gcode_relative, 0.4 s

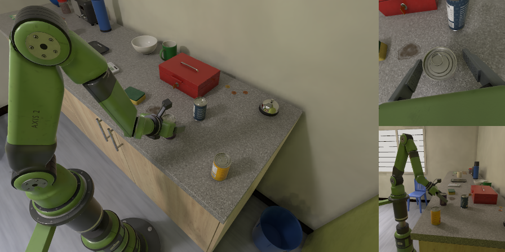R 319 245 51, 37 65 -67, 87 -50 0, 92. Camera 344 -263 603, 6 67 -74, 100 -7 2

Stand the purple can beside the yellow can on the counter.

G91 G1 X1.9 Y2.0 Z-9.1 A0.0 B0.0 C0.0 S74.5
